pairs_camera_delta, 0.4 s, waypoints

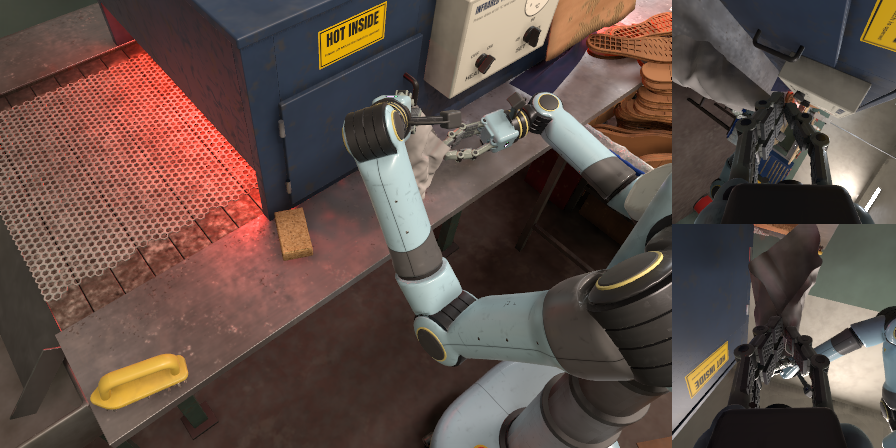R 216 -142 1053, -91 37 -20, 42 84 -33, 3. L 124 -201 925, 32 -34 88, -3 -94 -35, 1. Camera 934, 0 -59 -81

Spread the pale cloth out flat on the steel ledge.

R: position x=+9 y=-19 z=-8 rotation rx=+9.9 ry=+2.7 rz=+1.2 grip=+3 | L: position x=-10 y=+17 z=+1 rotation rx=-1.7 ry=+5.3 rz=-14.9 grip=-1
